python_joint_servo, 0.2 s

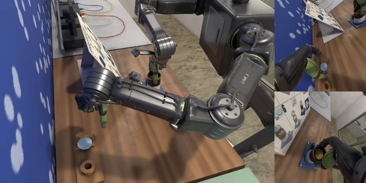R joints 94 -7 -100 95 -79 116 12, 331 22 86, 0 0 -100, 0 -100 0, 52, tips 15 13 125, 24 79 126, 6 80 125, -10 43 56, -22 42 51. L joints 74 53 -56 72 102 -83 -50, 548 317 153, 0 0 -100, -41 91 0, 66, tips 15 -6 124, 24 -87 126, 7 -88 125, -10 -40 66, -21 -39 59. Torso joints 358. Base. Camera 464 843 658, -6 -78 -62, -100 8 0
right.servo_j([1.639, -0.116, -1.737, 1.665, -1.387, 2.022, 0.214])
right.gripper.move(0.052)
right.move_thumb(0.015, 0.013, 0.125)
right.move_index(0.024, 0.079, 0.126)
right.move_middle(0.006, 0.080, 0.125)
right.move_ring(-0.010, 0.043, 0.056)
right.move_little(-0.022, 0.042, 0.051)
left.servo_j([1.296, 0.926, -0.980, 1.254, 1.786, -1.449, -0.866])
left.gripper.move(0.066)
left.move_thumb(0.015, -0.006, 0.124)
left.move_index(0.024, -0.087, 0.126)
left.move_middle(0.007, -0.088, 0.125)
left.move_ring(-0.010, -0.040, 0.066)
left.move_little(-0.021, -0.039, 0.059)
torso.move(0.358)
base.move(0.000, 0.000, 0.000)

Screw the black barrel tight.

right.servo_j([1.623, -0.109, -1.728, 1.614, -1.328, 2.020, 0.324])
right.gripper.move(0.037)
right.move_thumb(0.019, 0.035, 0.121)
right.move_index(0.023, 0.069, 0.124)
right.move_middle(0.006, 0.071, 0.124)
right.move_ring(-0.010, 0.042, 0.056)
left.move_thumb(0.015, -0.007, 0.124)
left.move_ring(-0.010, -0.041, 0.066)
